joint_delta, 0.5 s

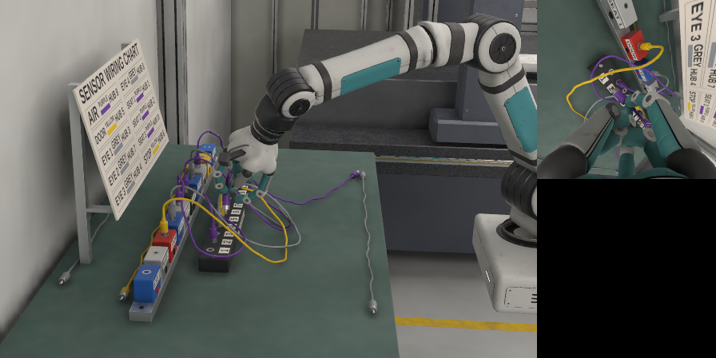R joints -26 21 83 -30 59 122, 687 189 162, 47 -25 -85, 4 -95 30, 22, tips 0 23 110, 9 -2 144, -16 -18 82, -5 9 144, -23 -7 146. Torso joints 510. Base. Camera 475 1664 738, 9 -93 -35, -100 -10 2

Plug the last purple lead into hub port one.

R471554557321442534497t500504490i494504496m503502512r506496496 B500500500
